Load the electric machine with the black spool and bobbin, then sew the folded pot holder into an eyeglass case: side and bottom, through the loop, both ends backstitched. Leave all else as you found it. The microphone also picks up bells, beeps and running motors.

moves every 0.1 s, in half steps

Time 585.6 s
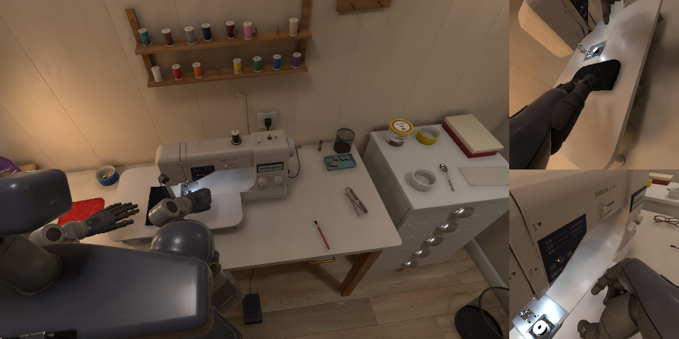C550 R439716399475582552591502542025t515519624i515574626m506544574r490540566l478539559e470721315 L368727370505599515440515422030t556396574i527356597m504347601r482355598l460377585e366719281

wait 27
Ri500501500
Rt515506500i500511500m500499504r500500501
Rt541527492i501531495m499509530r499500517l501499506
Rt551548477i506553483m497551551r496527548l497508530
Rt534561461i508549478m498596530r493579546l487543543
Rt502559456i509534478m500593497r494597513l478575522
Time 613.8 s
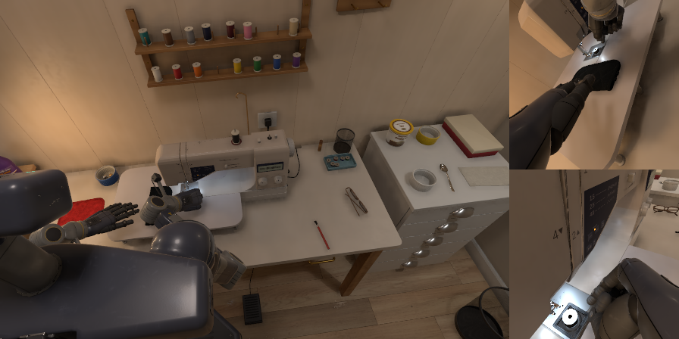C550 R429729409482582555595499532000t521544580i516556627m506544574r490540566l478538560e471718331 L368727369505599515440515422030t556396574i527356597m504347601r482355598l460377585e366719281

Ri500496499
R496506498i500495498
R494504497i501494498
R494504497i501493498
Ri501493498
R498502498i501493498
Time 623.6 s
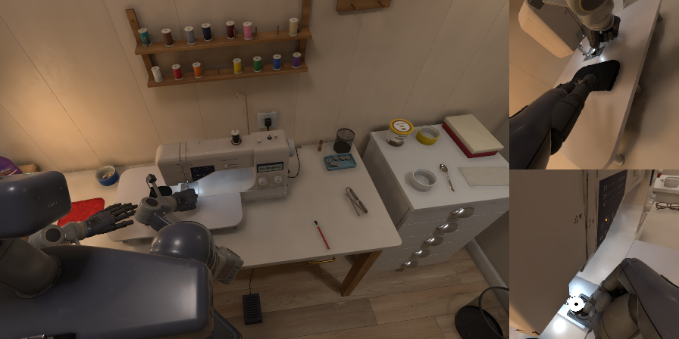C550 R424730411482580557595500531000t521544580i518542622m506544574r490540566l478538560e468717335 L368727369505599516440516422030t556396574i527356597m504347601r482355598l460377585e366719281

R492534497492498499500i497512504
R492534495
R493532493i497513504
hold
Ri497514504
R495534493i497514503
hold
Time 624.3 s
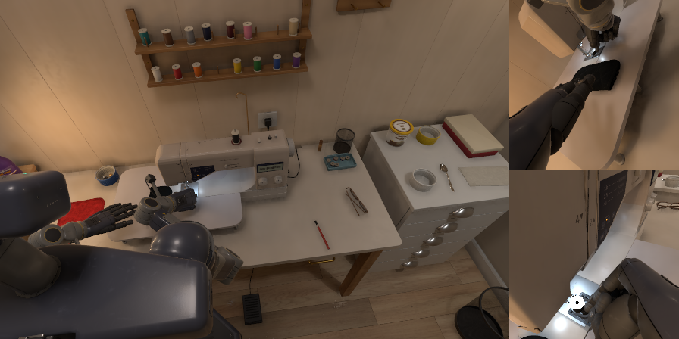C550 R423730410481580557595500532000t521544580i518544623m506544574r490540566l478538560e468717335 L367727369505599516440516422030t556396574i527356597m504347601r482355598l460377585e366719281

Ri497514503
hold
R499534494
Ri496514503
R499532492i496515503
R499532490
hold
R499534490i496516504
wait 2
R499534490i496518504
hold
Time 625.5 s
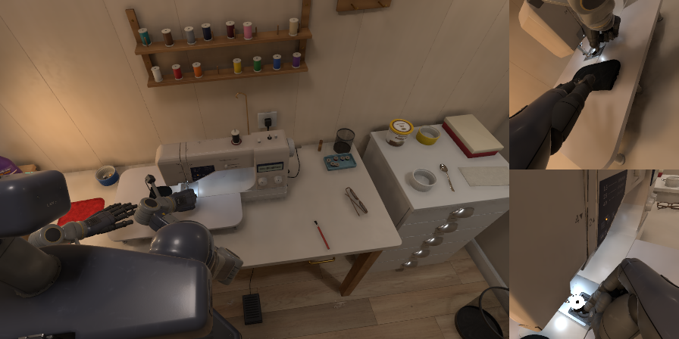C550 R423730410481580557595500532000t521544580i518545624m506544574r490540566l478538560e468717334 L367727369505599516440516422030t556396574i527356597m504347601r482355598l460377585e366719281

R499534488i496519504
Ri495519504
R501534488
hold
R503534488
hold
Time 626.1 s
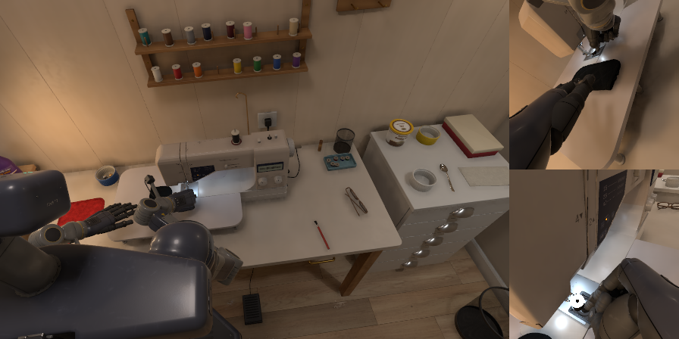C550 R422730410481579558595500532000t521544580i517547624m506544574r490540566l478538560e468717334 L367727369505599515440516422030t556396574i527356597m504347601r482355598l460377585e366719281

Ri495518503
hold
R501534488
Ri495518503
R503534488i495518503
R504534486i495518503
hold
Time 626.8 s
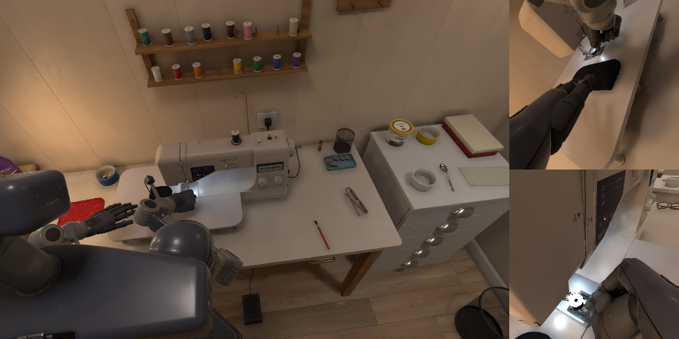C550 R422730409481579558595499532000t521544580i517548624m506544574r490540566l478538560e468717333 L367727369505599515440516422030t556396574i527356597m504347601r482355598l460377585e366719281

hold
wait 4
R501532488
R502532486
Ri495518503
hold
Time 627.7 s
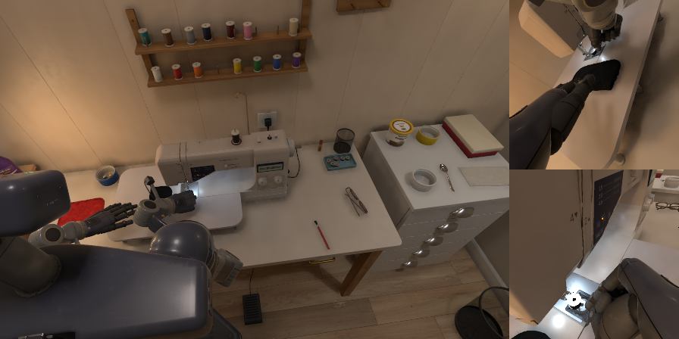C550 R423730409481580557595499532000t521544580i517548625m506544574r490540566l478538560e468717333 L367727369505599515440516422030t556396574i527356597m504347601r482355598l460377585e366719281

R501534490
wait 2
R501532490
R501524490
R501516490
R503512492
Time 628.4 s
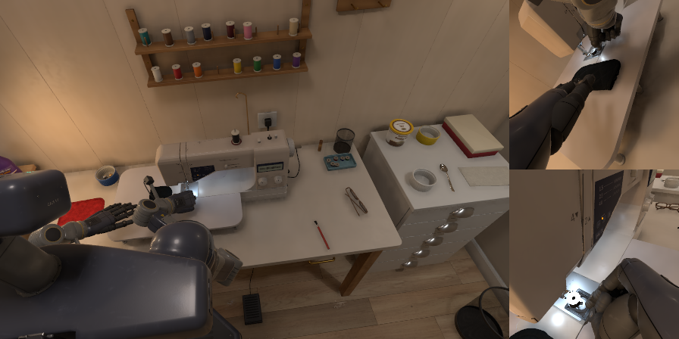C550 R422729408481581556595500532000t521544580i517551625m506544574r490540566l478538560e468717333 L367727369505599515440515422030t556396574i527356597m504347601r482355598l460377585e366719281

R505510494
R505508494i496514502
R504506496i496513502
Ri496511502
R502506498
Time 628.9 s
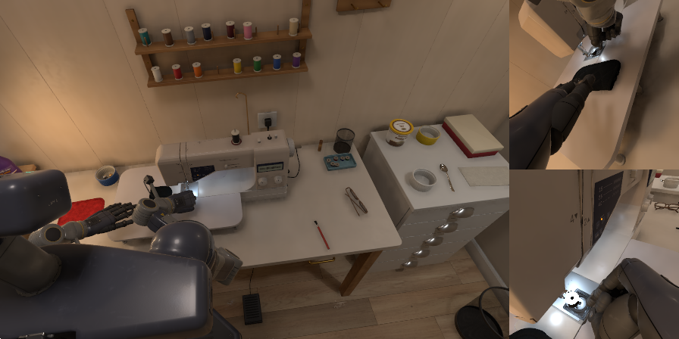C550 R423729407481581555595500532000t521544580i516554626m506544574r490540566l478538560e468717334 L367727369505599515440515422030t556396574i527356597m504347601r482355598l460377585e366719281

R502506498
Ri497506501
Ri498504501
Ri498503500
Ri498502500
R502506496i498502500
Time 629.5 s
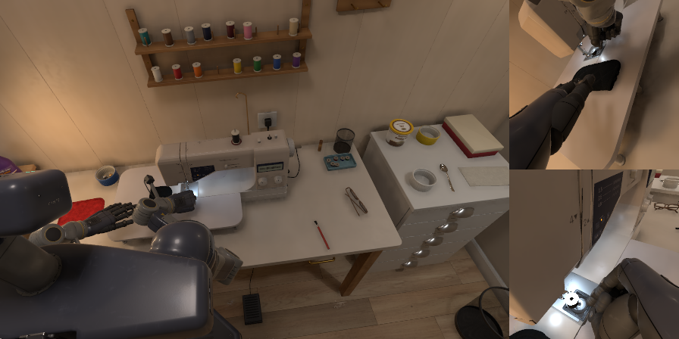C550 R423729407482582555595500532000t521544580i516555626m506544574r490540566l478538560e468717334 L368727370505599515440515422030t556396574i527356597m504347601r482355598l460377585e366719281

Ri498501500
R500504496i498500500
Ri499500500
Ri499499500
R500506496i499498500
Ri499498499
Ri499498499
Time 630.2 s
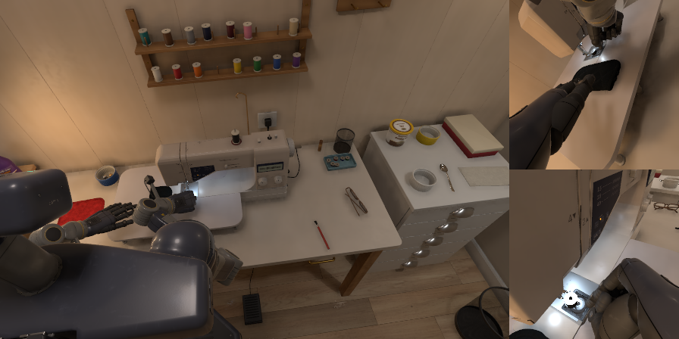C550 R423729407482582555595500532000t521544580i517550625m506544574r490540566l478538560e468717333 L368727370505599515440515422030t556396574i527356597m504347601r482355598l460377585e366719281

hold
hold
hold
R500502496
Ri498504501
R500502496
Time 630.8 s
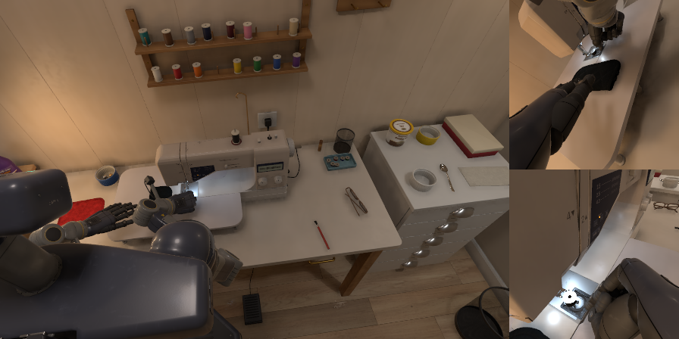C550 R423730407481582554595500532000t521544580i517548624m506544574r490540566l478538560e468717333 L368727370505599515440515422030t556396574i527356597m504347601r482355598l460377585e366719281

R500502498
R500504498
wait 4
R500504496
hold
hold
R500502496
Ri498505501
hold
hold
hold
R501504494i498506502
hold
Ri498505501
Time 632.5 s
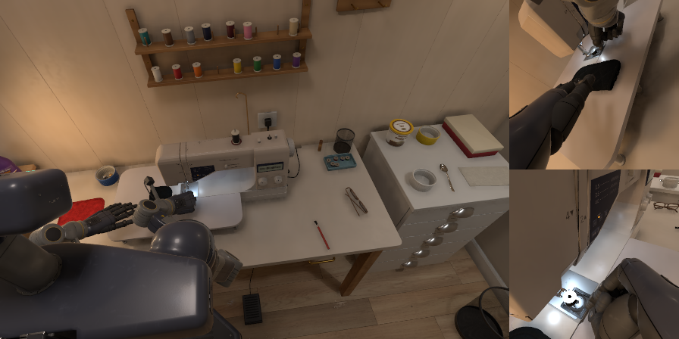C550 R423730406481582555595500532000t521544580i517548625m506544574r490540566l478538560e468718332 L367727370505599515440515422030t556396574i527356597m504347601r482355598l460377585e366719281

hold
R503504494
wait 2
Ri498506502
R501502492
R501504490
Ri498504501
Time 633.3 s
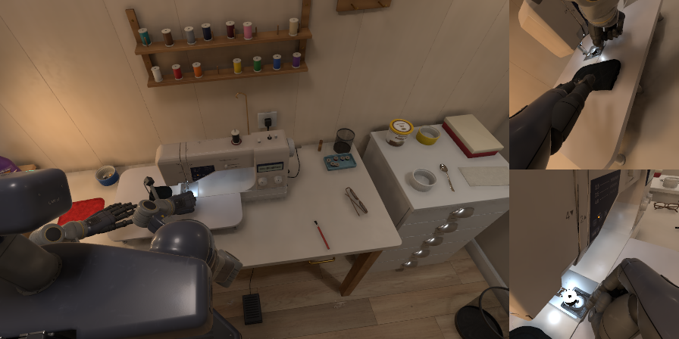C550 R423730406481581555595500532000t521544580i517549625m506544574r490540566l478538560e468718332 L367727370505599515440515422030t556396574i527356597m504347601r482355598l460377585e366719281

hold
hold
R503504492
Ri499503501
Ri499502500
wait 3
R501508492i499501501
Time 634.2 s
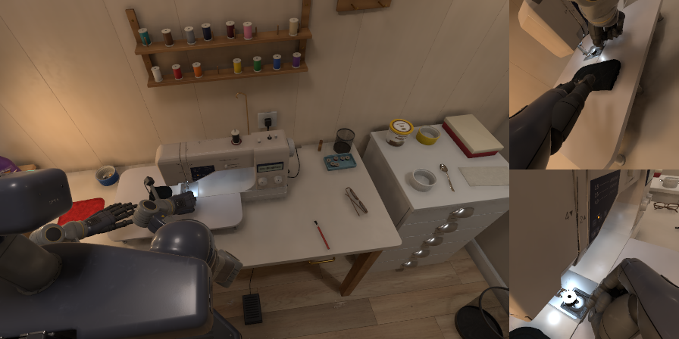C550 R423730406481581555595500532000t521544580i517550625m506544574r490540566l478538560e468718332 L367727370505599515440515422030t556396574i527356597m504347601r482355598l460377585e366719281

R501512494
R500512496i499501500
R500514498i499500500
R498514500i499500500
R498514500i499502501
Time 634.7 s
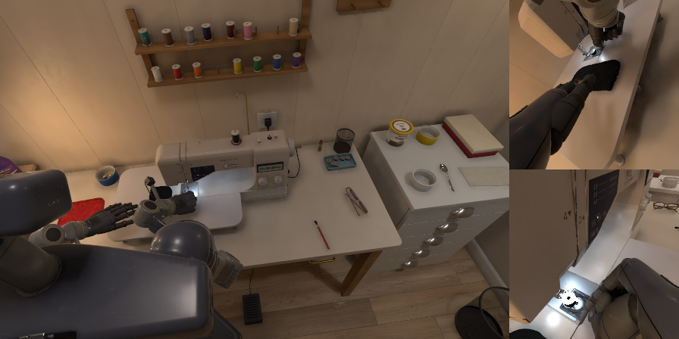C550 R423730407482581556595500532000t521544580i517547624m506544574r490540566l478538560e468718332 L368727369505599515440515422030t556396574i527356597m504347601r482355598l460377585e366719281

Ri499502501
R496514500i499503501
Ri498504501
R496516500
Ri498505501
Ri498505501
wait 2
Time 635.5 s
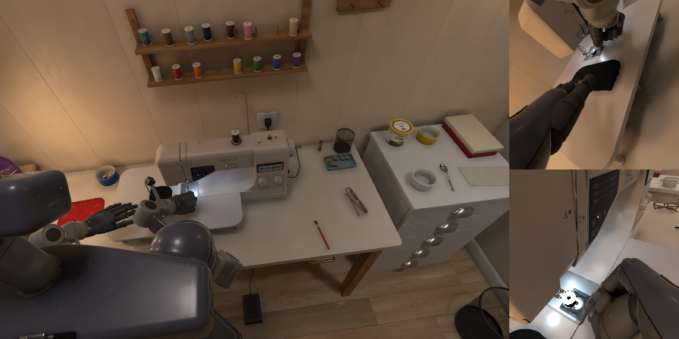C550 R423730407482581555595500532000t521544580i518545624m506544574r490540566l478538560e468718332 L368727369505599516440515422030t556396574i527356597m504347601r482355598l460377585e366719281

Ri498506502
R496514502
hold
R496516504i498507502
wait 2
Ri498507502
hold
Ri498508502
hold
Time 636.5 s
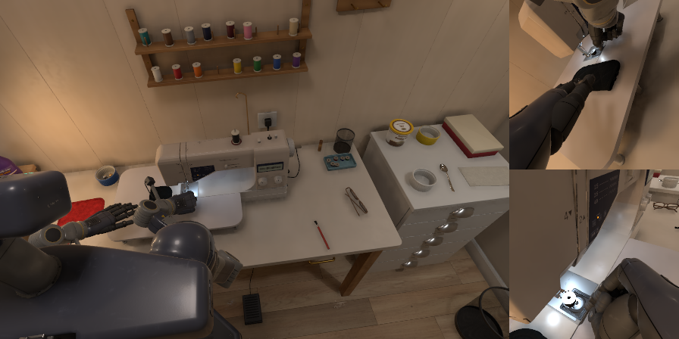C550 R423730407482581555595500532000t521544580i517547624m506544574r490540566l478538560e468718332 L368727369505599516440516422030t556396574i527356597m504347601r482355598l460377585e366719281

hold
Ri497509502
R497514506
R497516508
Ri497510503
hold
R497514508
hold
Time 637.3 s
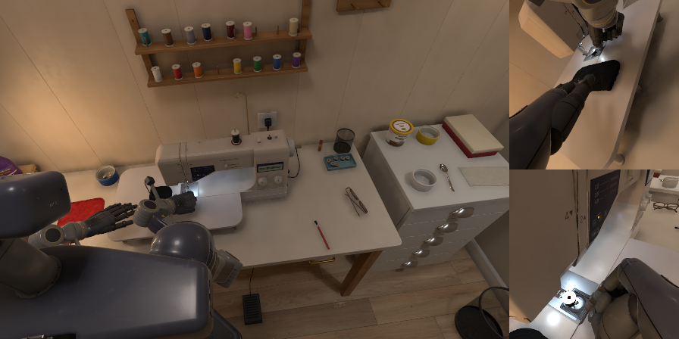C550 R423730407482582555595500532000t521544580i517547624m506544574r490540566l478538560e468717333 L368727369505599516440516422030t556396574i527356597m504347601r482355598l460377585e366719281

Ri497510503
hold
hold
Ri498508502
R497516510i497509503
hold
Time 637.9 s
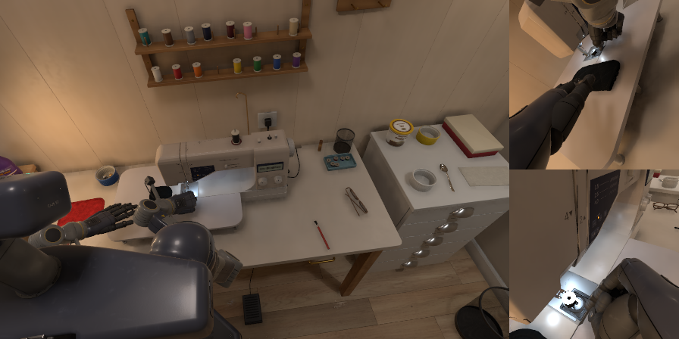C550 R423730407482582555595500532000t521544580i517547624m506544574r490540566l478538560e468717333 L368727369505599516440516422030t556396574i527356597m504347601r482355598l460377585e366719281

R495514511
Ri497511503
hold
hold
R497516512
Ri497510502
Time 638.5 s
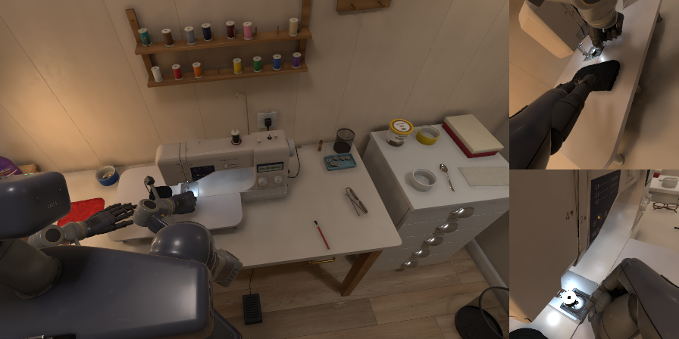C550 R423730407482582555595500531000t521544580i517548624m506544574r490540566l478538560e468717333 L368727369505599516440516422030t556396574i527356597m504347601r482355598l460377585e366719281

hold
Ri497511503
Ri496515504
R496514514i497510503
R496516516i497511503
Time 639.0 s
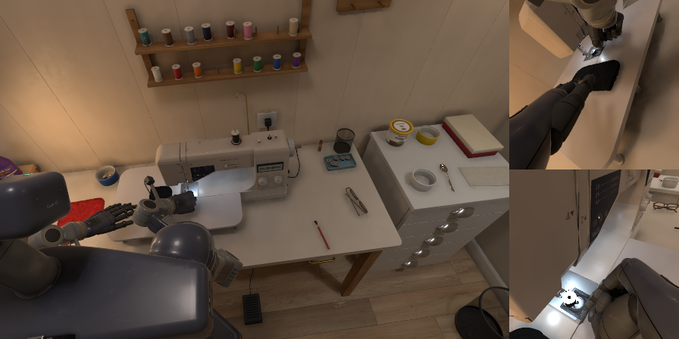C550 R423730407482582555595500532000t521544580i517548625m506544574r490540566l478538560e468717333 L368727369505599516440516422030t556396574i527356597m504347601r482355598l460377585e366719281

hold
R496514514
Ri497510502
Ri498510502
Ri497511502
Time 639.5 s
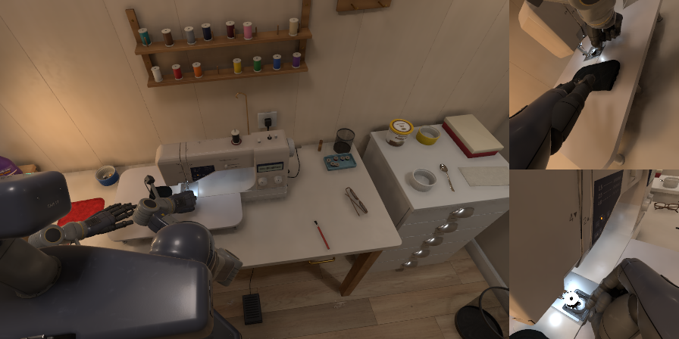C550 R423730408482581555595500532000t521544580i517548624m506544574r490540566l478538560e468717334 L368727369505599516440516422030t556396574i527356597m504347601r482355598l460377585e366719281

Ri498507502
Ri498506502
Ri498504502
R500514502i499503502
R502510502i499502501
R506508503i499501501
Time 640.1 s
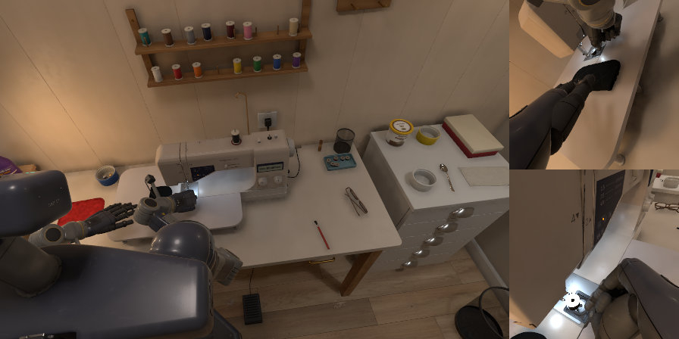C550 R423730409482582555595500532000t521544580i518546623m506544574r490540566l478538560e468717334 L368727369505599515440515422030t556396574i527356597m504347601r482355598l460377585e366719281

R508504501
R508500501i499501500
Ri499503501
R504500498
Ri499502501
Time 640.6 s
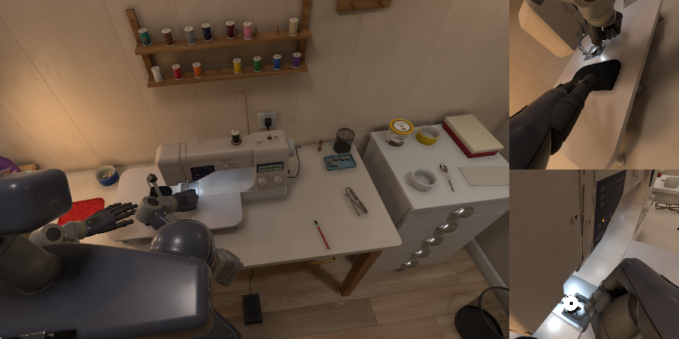C550 R425730409481582554595500532000t521544580i518544623m506544574r490540566l478538560e468717333 L367727370505599515440515422030t556396574i527356597m504347601r482355598l460377585e366719281

hold
hold
R504498498502500500500
R508494499506500501500
R510492501508502501500i499504501
R510494501506502503500
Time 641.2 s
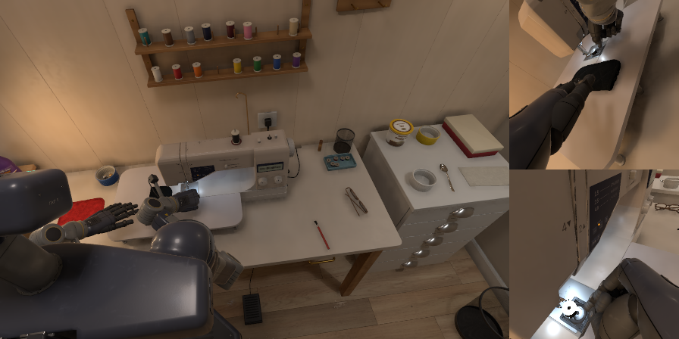C550 R426729409481580556595500532000t521544580i518545624m506544574r490540566l478538560e469718330 L368727370505599515440515422030t556396574i527356597m504347601r482355598l460377585e366719281

R508496503508502503500i500502501
R505498507510502503500
R503500508510502503500
R503500508508502501500
R503500506508502501500
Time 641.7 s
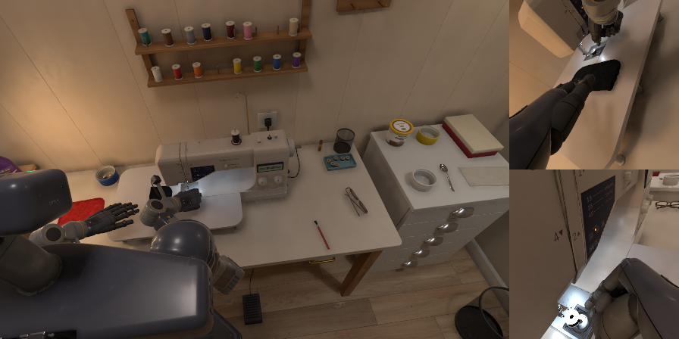C550 R427728412481575563595500530000t521544580i518548625m506544574r490540566l478538560e469719327 L368727370505599515440515422030t556396574i527356597m504347601r482355598l460377585e366719281

R501500506506502503500
R501500508506502503500
R501500510
R499502510504502500500
R497500510
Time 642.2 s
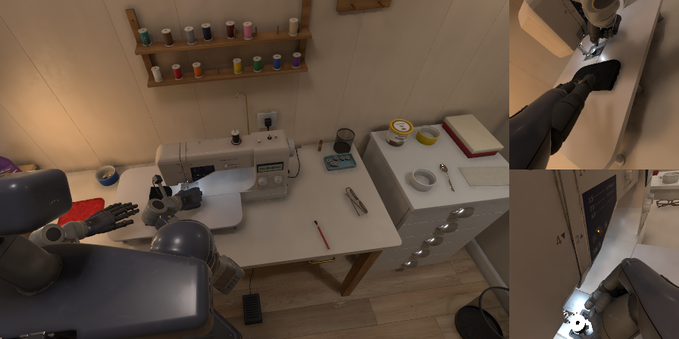C550 R428729414480572566596500528000t521544580i518548625m506544574r490540566l478538560e469719328 L368727370505599515440515422030t556396574i527356597m504347601r482355598l460377585e366719281

R495500508
R495500508502502500500
R495500508
hold
hold
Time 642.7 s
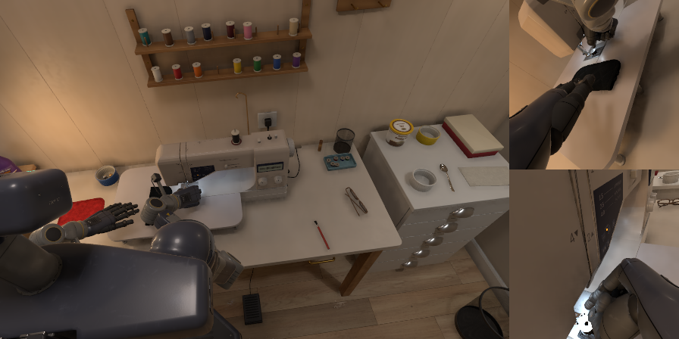C550 R426729417481571568596499527000t521544580i518548625m506544574r490540566l478538560e469718331 L368727370505599515440515422030t556396574i527356597m504347601r482355598l460377585e366719281

hold
R498500498
R496500498
R494500497
R494502499
R494502499
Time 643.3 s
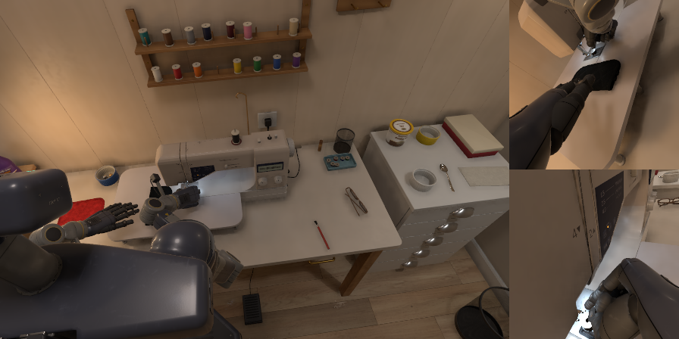C550 R425729417481571568596500527000t521544580i518548625m506544574r490540566l478538560e468718332 L368727370505599515440515422030t556396574i527356597m504347601r482355598l460377585e366719281

R494502499
R492500499
R492500499
hold
R498498498
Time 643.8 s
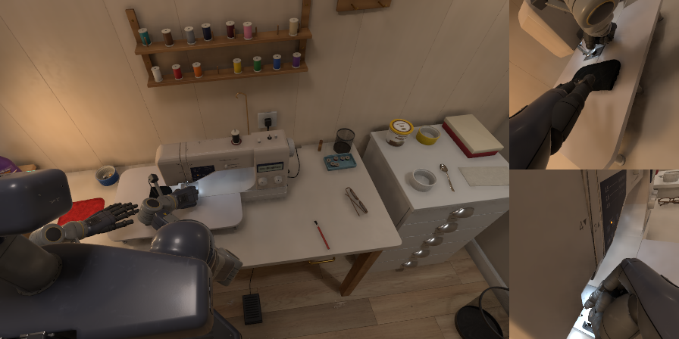C550 R424730417481571568596500527000t521544580i518548625m506544574r490540566l478538560e468717333 L368727370505599515440515422030t556396574i527356597m504347601r482355598l460377585e366719281

hold
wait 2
R500502498
R500508498
R500512498
R500514498i499501500
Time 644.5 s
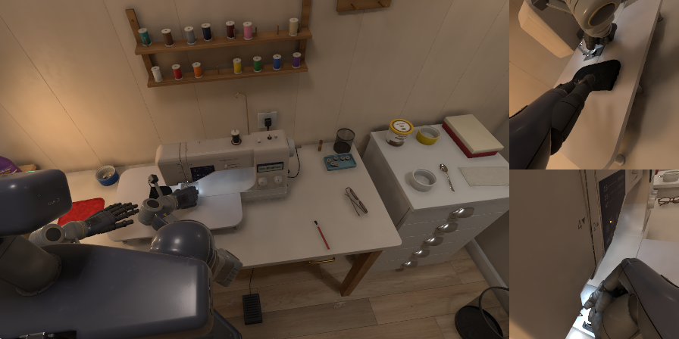C550 R424730417481570569596499527000t521544580i518547624m506544574r490540566l478538560e468717333 L368727369505599515440515422030t556396574i527356597m504347601r482355598l460377585e366719281

hold
R498512498
Rl500501500
hold
Ri499503501
Rl499500501
Ri499504501
hold
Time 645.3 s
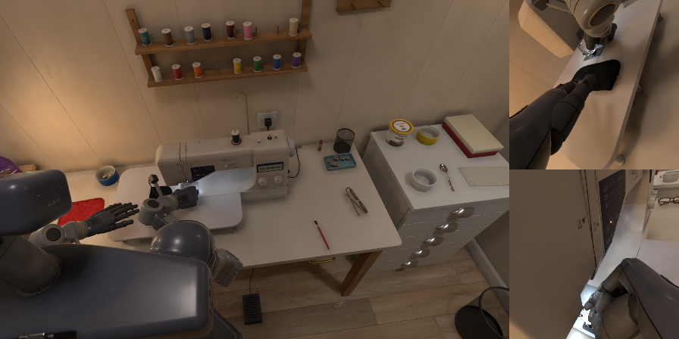C550 R424730417482570569596499527000t521544580i518546624m506544574r490540566l478539560e468717333 L368727369505599515440515422030t556396574i527356597m504347601r482355598l460377585e366719281

Ri499504501
R498512496
R499512494i499505502
R499512492
hold
R499512494i498506502
Rl500500499
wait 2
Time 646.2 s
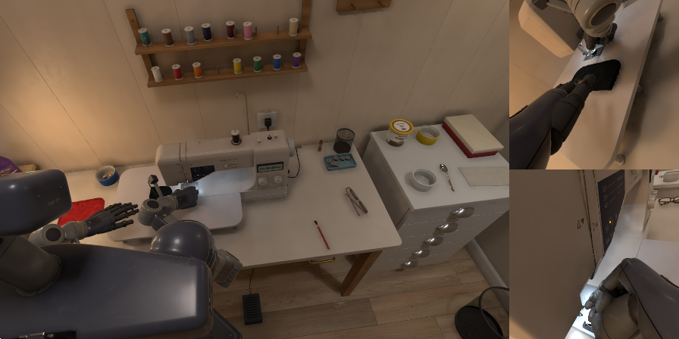C550 R423730417481570569596499527000t521544580i517548624m506544574r490540566l478539559e468718332 L367727369505599515440515422030t556396574i527356597m504347601r482355598l460377585e366719281

R501512494i499504501
R501512492
Ri499503501
Ri499504501l501500501
Ri499503501
hold
Ri499504501
Ri499503501
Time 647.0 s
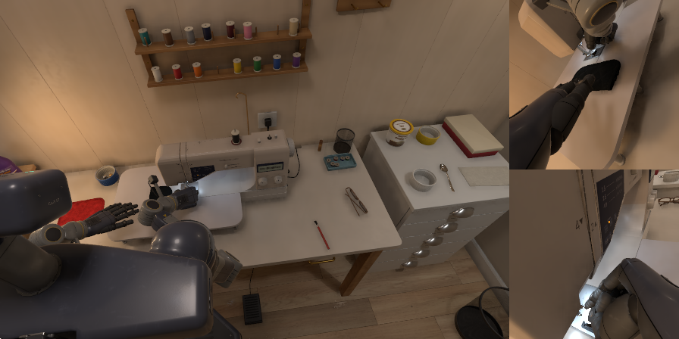C550 R424730417481570569596499527000t521544580i517548624m506544574r490540566l479539560e468718332 L367727369505599515440515422030t556396574i527356597m504347601r482355598l460377585e366719281

Rl499499500
Ri498504501
R501512494i499503501
Ri498505501
R499512492i498506502l500501500
R501512490i498505501
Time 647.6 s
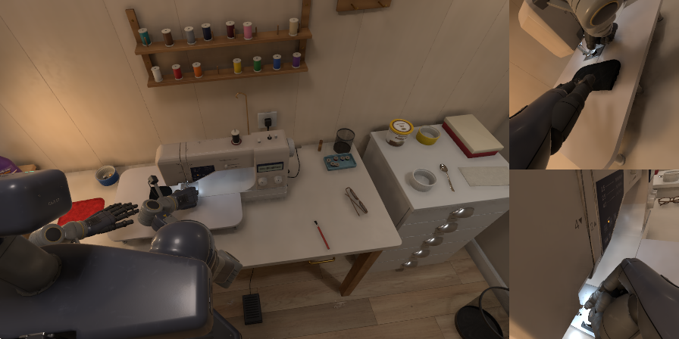C550 R424730417481570569596499527000t521544580i517547624m506544574r490540566l478538560e468718332 L367727369505599515440515422030t556396574i527356597m504347601r482355598l460377585e366719281

hold
hold
R501512492i498506502
hold
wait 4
R503514490
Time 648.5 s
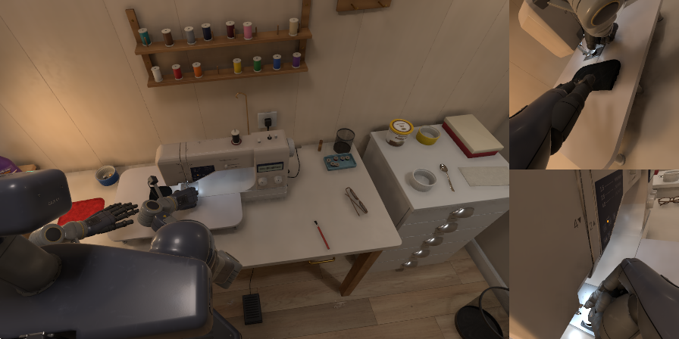C550 R423730416481570569596499527000t521544580i517548625m506544574r490540566l478539560e468718331 L367727370505599515440515422030t556396574i527356597m504347601r482355598l460377585e366719281

hold
R503512490
Rl500500499
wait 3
R503512488l500499500
R504512486i499505501l500499501
hold
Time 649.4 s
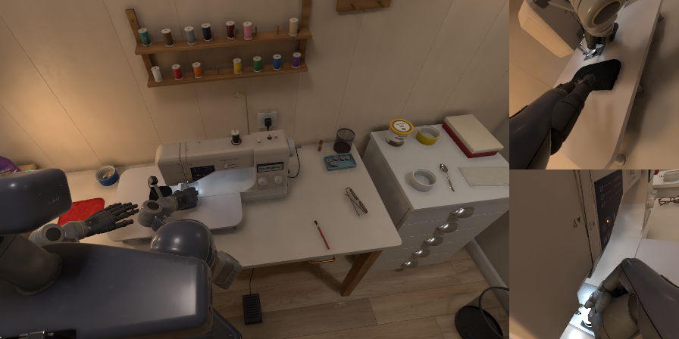C550 R423730416481570569596499527000t521544580i517548625m506544574r490540566l478538559e468718331 L367727370505599515440515422030t556396574i527356597m504347601r482355598l460377585e366719281

R504512486
R504512486i498505502
Rl500501500
hold
hold
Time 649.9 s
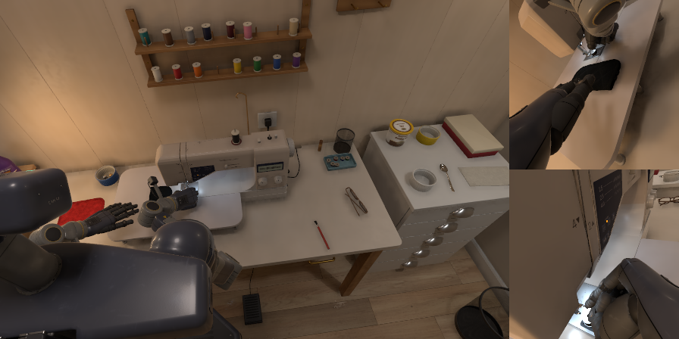C550 R423730416481569569596499527000t521544580i517549625m506544574r490540566l478539559e468718331 L367727370505599515440515422030t556396574i527356597m504347601r482355598l460377585e366719281

Ri498502501l499500500
R504514484
Ri498501500
R504512482i498502501
hold
Rl500500501
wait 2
R501512488l500501500
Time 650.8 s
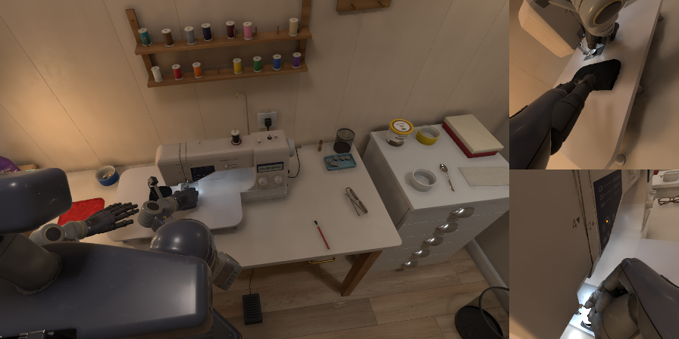C550 R423730416481569570596499527000t521544580i517548625m506544574r490540566l477539560e468718330 L367727370505599515440515422030t556396574i527356597m504347601r482355598l460377585e366719281

R501512490
R501510492
R502510496
R504506496
R507500495
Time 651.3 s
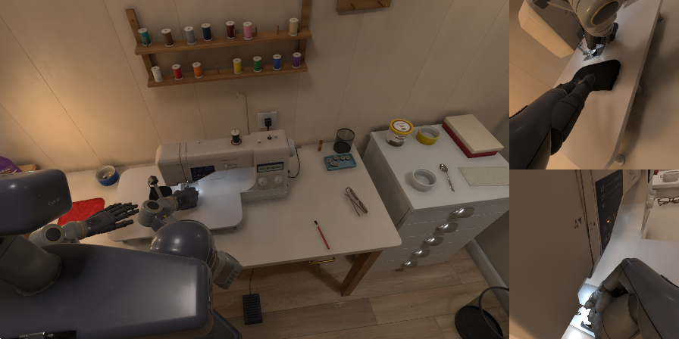C550 R424730416481570569596499527000t521544580i517547624m506544574r490540566l478539560e468718331 L368727369505599515440515422030t556396574i527356597m504347601r482355598l460377585e366719281

R511494495l500499500
R511490495
R511490493i499501500
R511494489i500499500
R511496489
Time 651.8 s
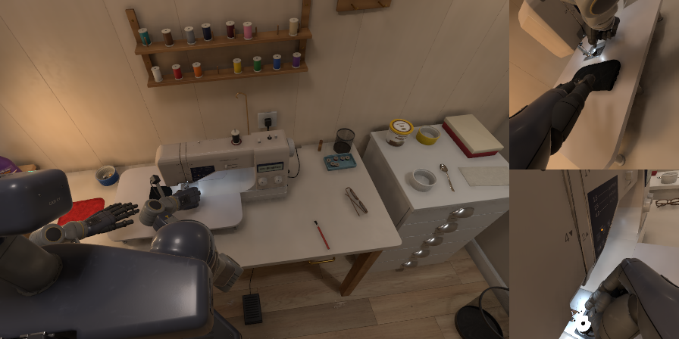C550 R426728414481571568596500527000t521544580i517547624m506544574r490540566l478539560e468719329 L368727370505599515440515422030t556396574i527356597m504347601r482355598l460377585e366719281

R511496487
R513496487
R513496489
hold
hold
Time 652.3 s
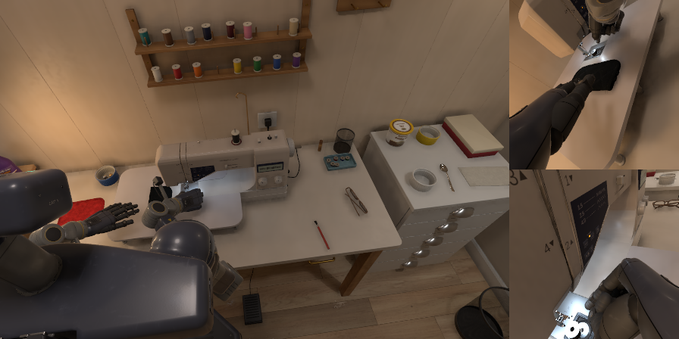C550 R429727412481571568596500527000t521544580i517548625m506544574r490540566l478539560e468720323 L368727370505599515440515422030t556396574i527356597m504347601r482355598l460377585e366719281

hold
R502498496
R505496492500498498500
R505496491500498496500
R505496491500498496500
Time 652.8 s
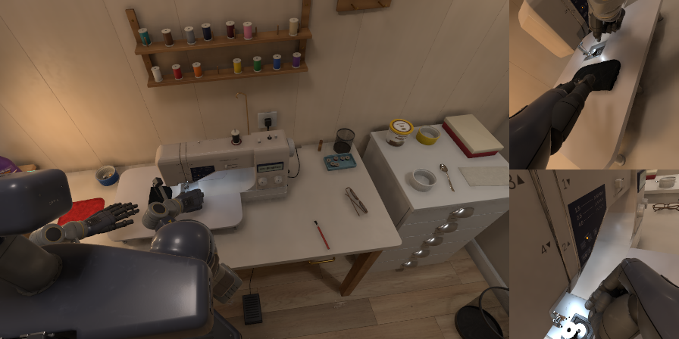C550 R430727411482571568596498528000t521544580i517548625m506544574r490540566l478539560e468720322 L368727370505599515440515422030t556396574i527356597m504347601r482355598l460377585e366719281

R505496491498498496500
R505494491498498496500
R507494491500500496500
R507496489500498496500
R505496491500498496500
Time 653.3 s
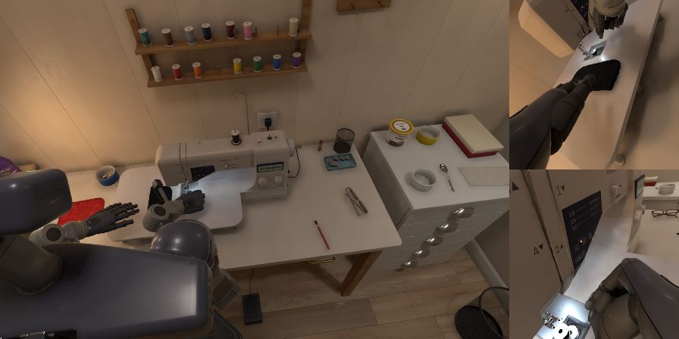C550 R432726409483572567595494530000t521544580i517548625m506544574r490540566l478539560e467721317 L368727370505599515440515422030t556396574i527356597m504347601r482355598l460377585e366719281

R505494491500498496500
R507494491498498496500
R507494491498498496500
R505494491500500496500
R505494491501498494500
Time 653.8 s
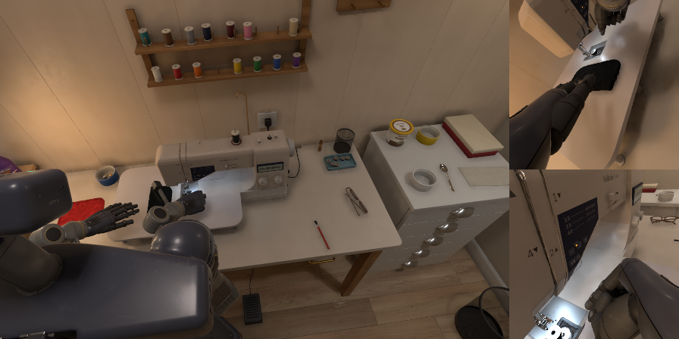C550 R433724407485573566595490531000t521544580i517548625m506544574r490540566l478539560e466721314 L368727370505599515440515422030t556396574i527356597m504347601r482355598l460377585e366719281

R507492491
R507494491498498496500
R507494491500498496500
R505494491501498494500
R505494491499498494500
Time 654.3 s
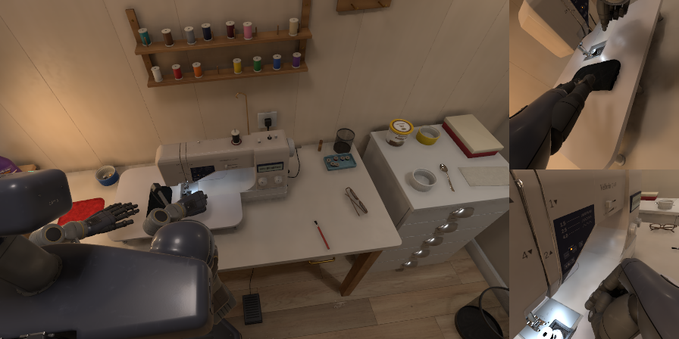C550 R435723405487574566593487533000t521544580i517548625m506544574r490540566l478539560e464721309 L368727370505599515440515422030t556396574i527356597m504347601r482355598l460377585e366719281

R505492491499498494500
R507492491501498494500
R505494491501498494500
R505494491499498494500
R505494491499498492500
